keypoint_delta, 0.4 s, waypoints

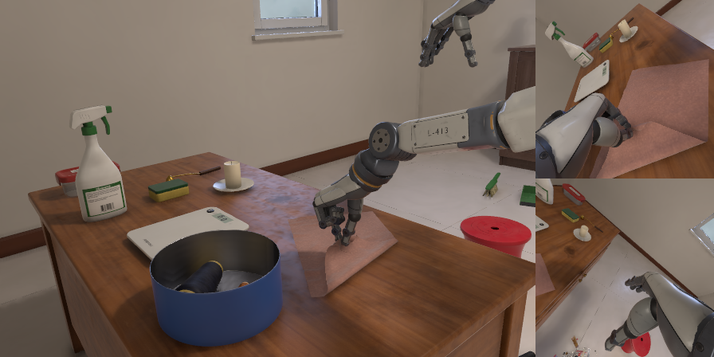R 393 73 981, 0 100 0, -59 0 81, 96, tips 15 -12 123, 21 106 124, 4 106 125, -13 107 122, -28 104 102. L 114 357 720, 0 100 0, 77 0 -64, 0, tips 15 -39 125, 17 -52 126, 7 -45 63, -10 -43 56, -22 -42 51. Camera 395, -2 31 95, 100 6 0

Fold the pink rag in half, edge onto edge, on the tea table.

R500500500500499500500500500 L480506544499500495498500507t501487496i502510496m500500500r500500499l500500500
